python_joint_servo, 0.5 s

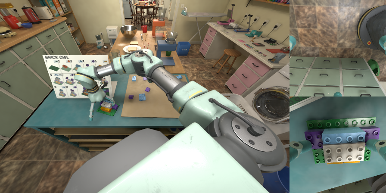R joints 88 7 -103 75 -115 93 31, 536 1 908, -3 -2 -100, -99 -14 3, 135, tips 0 -56 146, 52 30 147, -95 55 130. L joints 105 80 -85 118 -128 134 -100, 359 429 1095, 0 0 -100, 0 -100 0, 142, tips 0 82 147, 71 -41 147, -71 -41 147. Torso joints 403. Base. Head -32 50. Camera 91 -38 1434, 54 -34 -77, -53 -85 0
right.servo_j([1.541, 0.131, -1.800, 1.305, -2.007, 1.629, 0.544])
right.gripper.move(0.135)
right.move_thumb(0.000, -0.056, 0.146)
right.move_index(0.052, 0.030, 0.147)
right.move_middle(-0.095, 0.055, 0.130)
left.servo_j([1.825, 1.399, -1.489, 2.051, -2.239, 2.334, -1.754])
left.gripper.move(0.142)
left.move_thumb(0.000, 0.082, 0.147)
left.move_index(0.071, -0.041, 0.147)
left.move_middle(-0.071, -0.041, 0.147)
torso.move(0.403)
base.move(0.000, 0.000, 0.000)
head.move(-0.557, 0.873)

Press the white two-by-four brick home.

right.servo_j([1.585, 0.175, -1.790, 1.375, -2.000, 1.639, 0.529])
right.gripper.move(0.134)
right.move_middle(-0.095, 0.055, 0.129)
head.move(-0.556, 0.873)
